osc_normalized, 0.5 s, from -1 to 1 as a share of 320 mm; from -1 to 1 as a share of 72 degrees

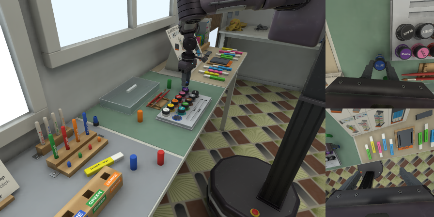R 406 -179 358, 0 0 -100, 11 -99 0, 110. L 453 167 48, 0 0 -100, -9 100 0, 34. Base. Camera -118 1073 529, 53 -67 -52, -77 -64 4

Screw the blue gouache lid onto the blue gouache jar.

[0.000, 0.000, 0.000, 0.000, 0.000, 0.000, -1.00, -0.001, -0.001, -0.021, -0.001, 0.000, -0.045, 0.57, 0.000, 0.000, 0.000]
